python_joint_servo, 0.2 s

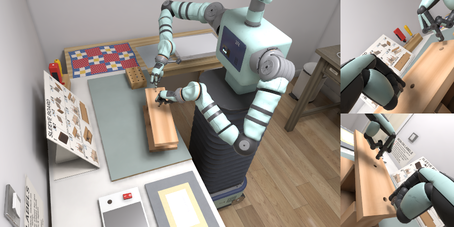R joints 47 71 -71 132 27 -37 75, 384 -120 1029, 19 30 -94, 73 60 33, 0, tips 18 37 68, 15 40 104, 5 36 63. L joints 28 31 -46 126 34 -76 64, 405 13 1033, 25 -28 -93, -81 46 -36, 0, tips 18 -37 68, 14 -40 105, 5 -37 62. Torso joints 372. Base. Camera 721 860 1867, -28 -65 -70, -93 35 5
right.servo_j([0.817, 1.246, -1.234, 2.312, 0.475, -0.648, 1.303])
right.gripper.move(0.000)
right.move_thumb(0.018, 0.037, 0.068)
right.move_index(0.015, 0.040, 0.104)
right.move_middle(0.005, 0.036, 0.063)
left.servo_j([0.484, 0.539, -0.795, 2.200, 0.598, -1.334, 1.115])
left.gripper.move(0.000)
left.move_thumb(0.018, -0.037, 0.068)
left.move_index(0.014, -0.040, 0.105)
left.move_middle(0.005, -0.037, 0.062)
torso.move(0.372)
base.move(0.000, 0.000, 0.000)

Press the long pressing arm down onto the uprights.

right.servo_j([0.798, 1.241, -1.233, 2.301, 0.455, -0.637, 1.298])
right.move_thumb(0.019, 0.037, 0.068)
right.move_index(0.014, 0.041, 0.105)
right.move_middle(0.005, 0.037, 0.063)
left.servo_j([0.469, 0.551, -0.799, 2.185, 0.579, -1.293, 1.097])
base.move(0.000, 0.000, -0.001)
